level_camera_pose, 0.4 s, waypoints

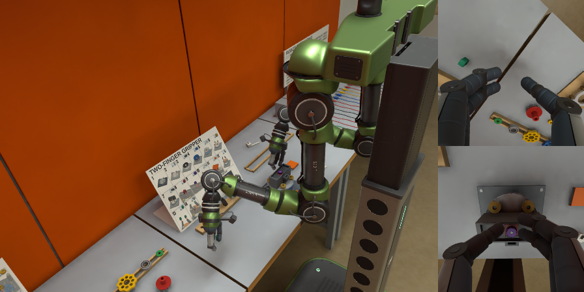R 162 942 1214, -4 100 3, 57 0 82, 18, tips 0 -18 145, 12 17 146, -12 17 146. L -109 942 799, 0 100 0, -17 0 -98, 27, tips 0 23 146, 12 -21 147, -12 -22 146. Base. Camera 1883, -6 56 83, 99 10 0
R541736554496600503557500582018t500500500i500500500m500500500 L473736450500600500483500402027t500500500i500500500m500500500 B500500500

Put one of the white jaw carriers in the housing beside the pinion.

R518735573470595512516493598019m500501500 Li500501500
